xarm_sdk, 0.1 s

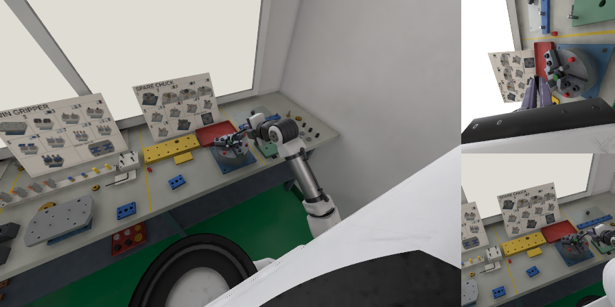R 666 -317 1062, 83 1 -55, -55 -17 -82, 7. Base. Head -26 49. Camera 241 -34 1478, 60 -29 -75, -44 -90 0
arm.set_servo_cartesian([666.1, -316.9, 1062.0, -124.1, -7.9, -84.0])
arm.set_gripper_position(52)
base.move(0.0, 0.0, 0.0)
head.move(-25.8, 48.6)

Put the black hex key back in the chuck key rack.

arm.set_servo_cartesian([680.0, -298.2, 1068.3, -126.8, -12.7, -78.0])
arm.set_gripper_position(2)
